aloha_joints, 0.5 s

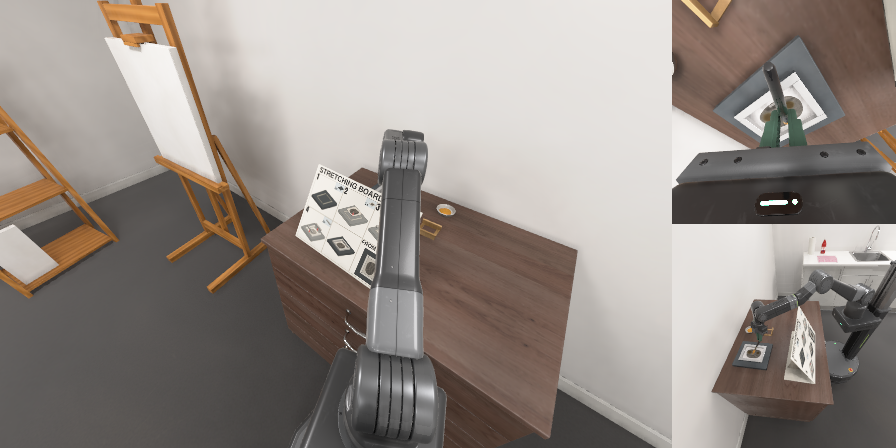R joints -14 72 26 6 71 154, 836 142 129, 16 14 -98, -62 79 1, 10. Torso joints 545. Base. Head 22 42. Camera -89 32 743, 69 28 -67, 38 -93 0
[-0.236, 1.260, 0.447, 0.100, 1.244, 2.688, 0.09, 0.545, 0.000, 0.000, 0.000, 0.386, 0.734]

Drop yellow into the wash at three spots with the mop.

[-0.238, 1.276, 0.442, 0.100, 1.232, 2.688, 0.00, 0.545, 0.000, 0.000, 0.000, 0.386, 0.734]
